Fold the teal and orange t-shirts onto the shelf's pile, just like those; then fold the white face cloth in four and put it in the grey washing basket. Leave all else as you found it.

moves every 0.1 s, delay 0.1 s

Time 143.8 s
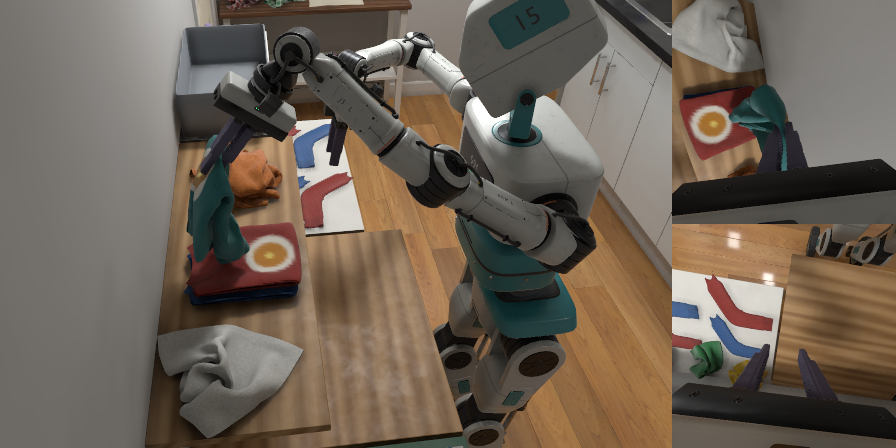C541 R499737593483599498512500401051e557688652 L443657470439579492422438489008e542649457

L480499498499499507500
L481500497499500507500
L481500496499500506500
L481501497499500506500
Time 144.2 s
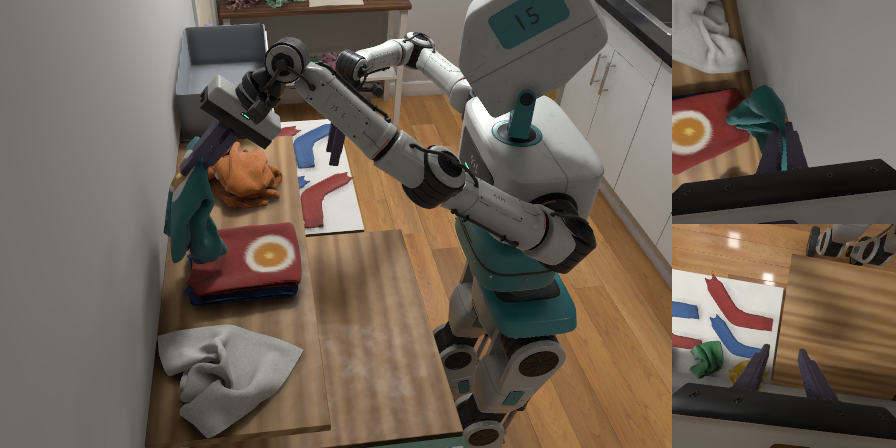C541 R499737593483599498512500401051e557688652 L434657468432572490428431489008e541651459

L483502500499500506500
L485503499500500505500
L488502498500500504500
L492501499499500503500
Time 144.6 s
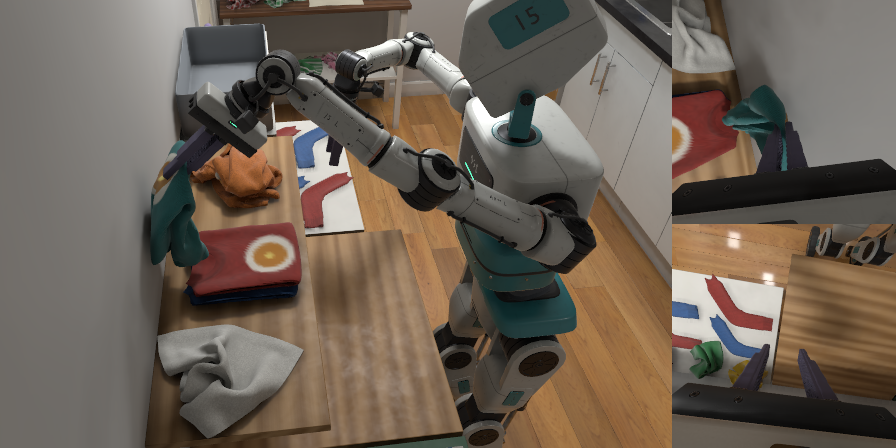C541 R499737593483599498512500401051e557688652 L427658468427567490433426490008e539653459

L496500500
L499500500500500501500
L500499500
hold
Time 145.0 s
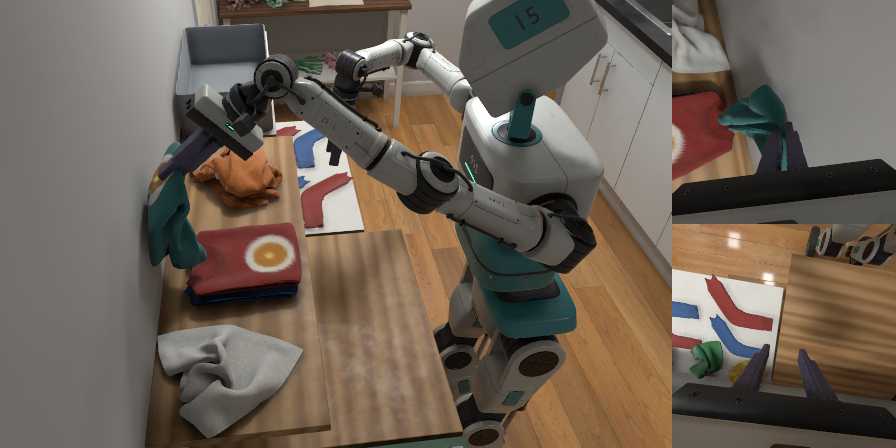C541 R499737593483599498512500401051e557688652 L426658468426566489435425491008e539654458

hold
hold
hold
hold
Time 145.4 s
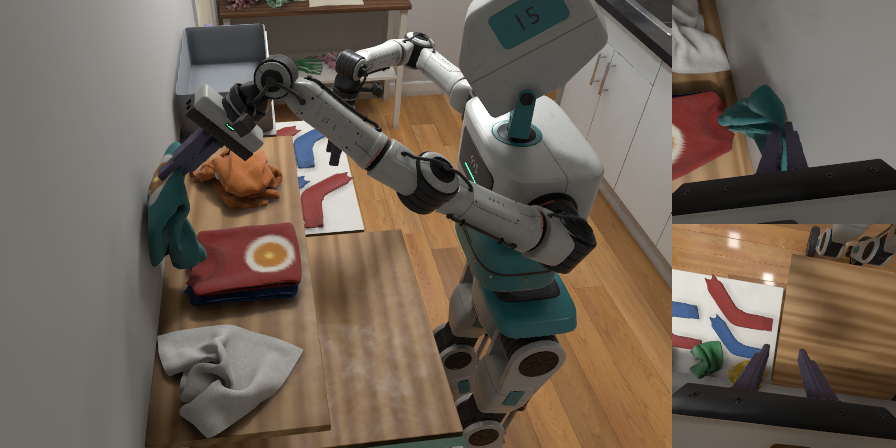C541 R499737593483599498512500401051e557688652 L426658468426566490435425490008e539654458

hold
hold
hold
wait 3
L501502500
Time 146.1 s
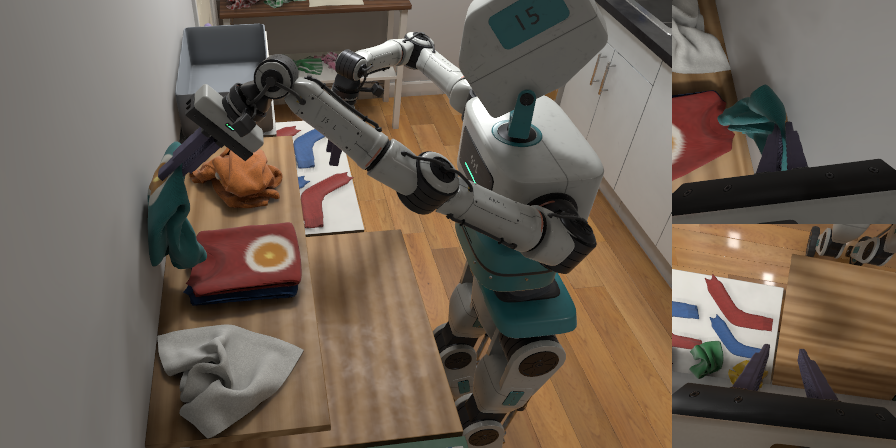C541 R499737593483599498512500401051e557688652 L426658468426566490435425490008e539654458

L502504499
L504507498e502504478
L507509500
L510511500
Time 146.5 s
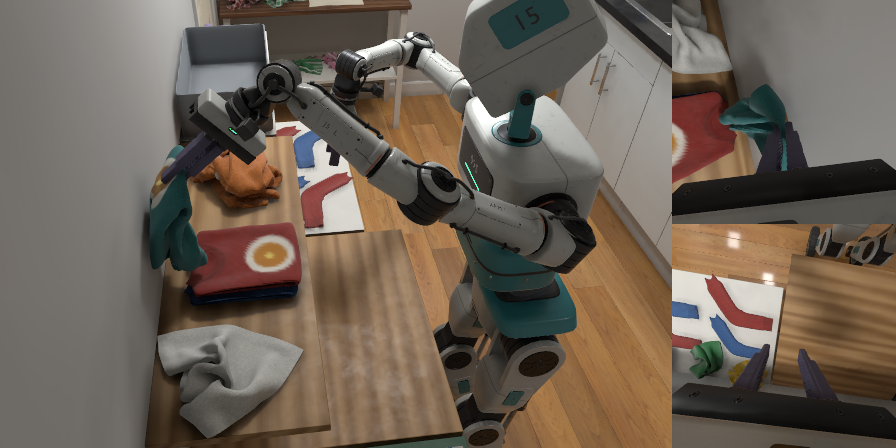C541 R499737593483599498512500401051e557688652 L428661468425566489435425490008e539656450

L511511501501501500500
L511510501
L511509502
L511509502
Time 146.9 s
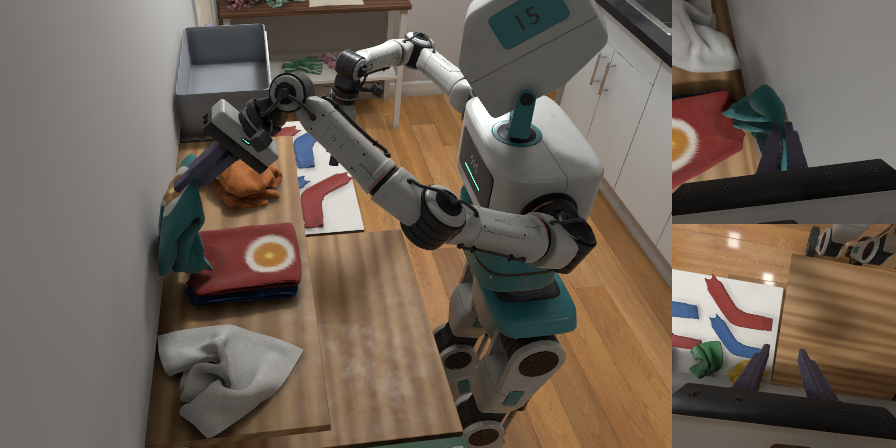C541 R499737593483599497512500401051e557688652 L433666468425566490435425491008e540659440

L512509502
L513509501
L512508501500500500500
L512508502
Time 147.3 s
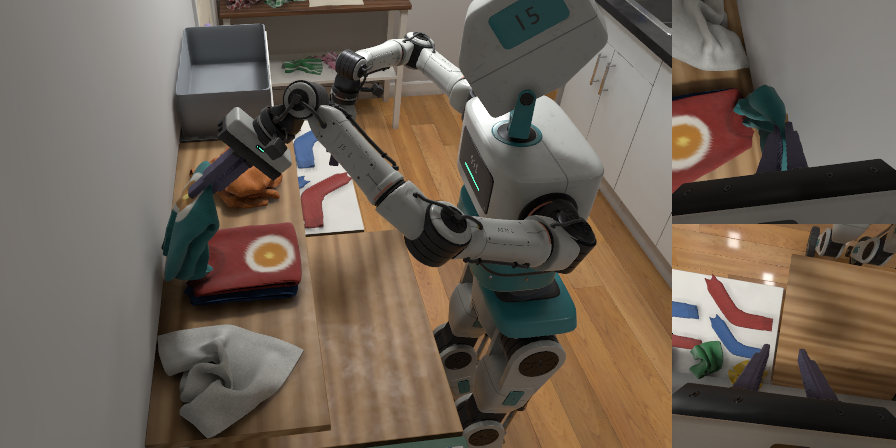C541 R499737593483599497512500401051e557688652 L439669469425565490435424491008e541662433

L512509502500500500500e505502488
L511509502500500501500
L511507501
L511508501500500501500
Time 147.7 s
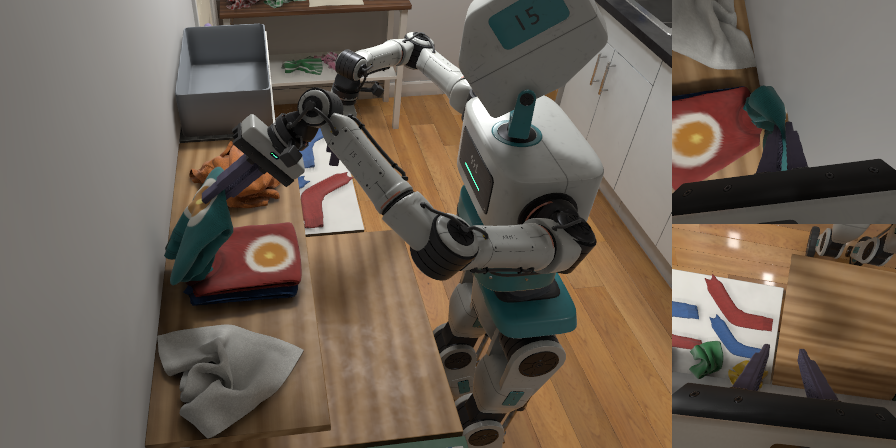C541 R499737593483599498512500401051e557688652 L444673469424564490436424491008e543663428

L511508502
L511508502500500501500
L510507502
L507506501
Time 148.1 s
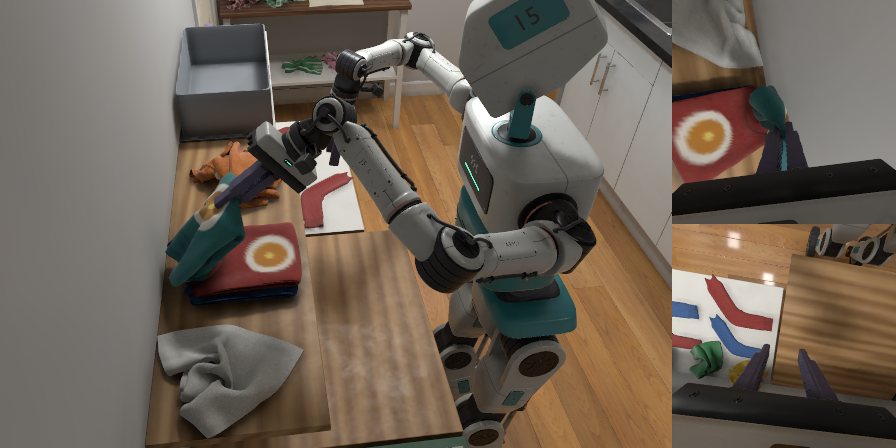C541 R499737593483599498512500401051e557688652 L449677470423563490438422491008e545665423

L504504500
hold
L501500500
hold
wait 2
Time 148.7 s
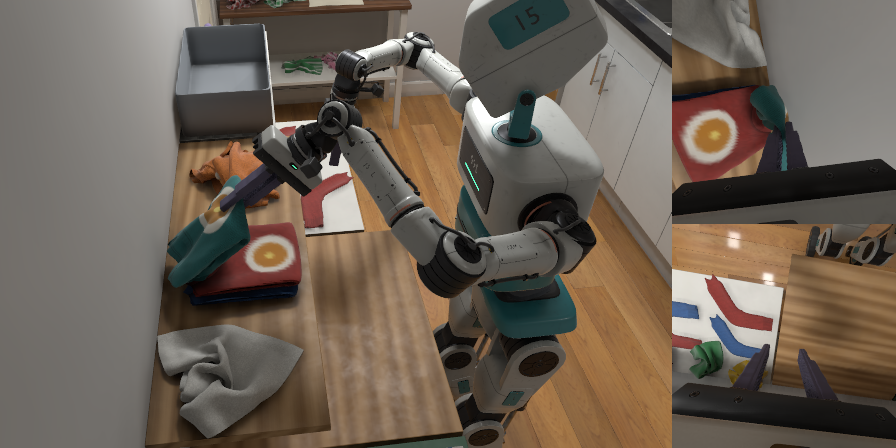C541 R499737593483599498512500401051e557688652 L450678470423563490437423491008e545666423

hold
L501501500500500501500
L503503501500500502500
L505505501499500503500
L507507502499500503500
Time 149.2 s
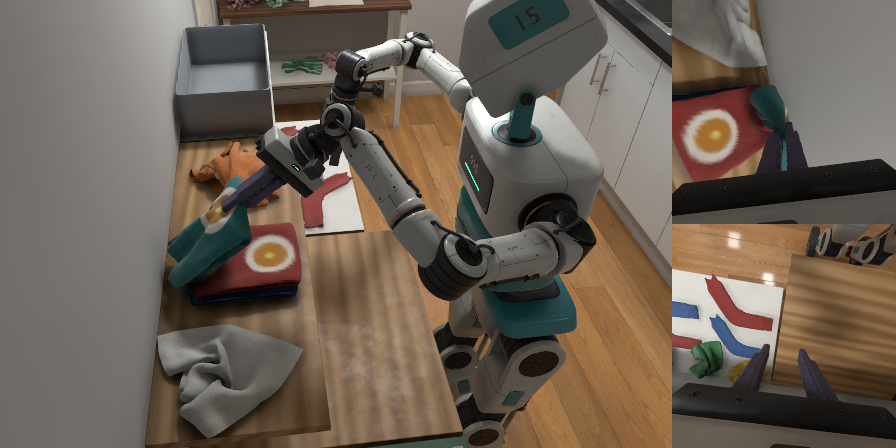C541 R499737593483599498512500401051e557688652 L451679471422561490439421491008e546667421

L508509502500500503500
L508509502500500503500
L509509502499500504500e505502492
L510509502499499504500
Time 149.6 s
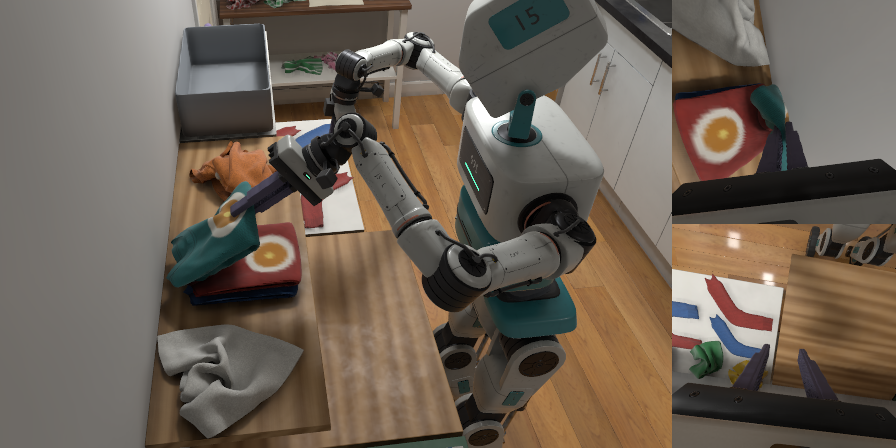C541 R499737593483599497512500401051e557688652 L456683472418556489445417492008e548669417

L509508502500500504500
L509509502500500504500
L509509502499500504500
L508509501499500505500
